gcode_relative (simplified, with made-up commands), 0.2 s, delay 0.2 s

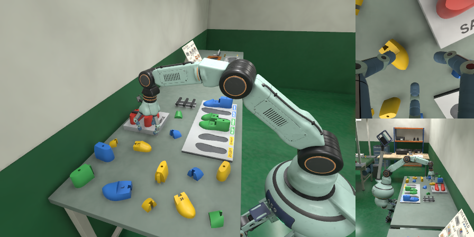R 476 -435 94, 10 -5 -99, -99 8 -11, 71, tips 0 -44 146, 37 22 146, -38 22 146. Base. Camera 560 293 598, -25 -81 -54, -95 31 -1

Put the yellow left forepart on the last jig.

G91 G1 X16.2 Y5.6 Z-8.9 A0.7 B-0.1 C-4.9 S71.5
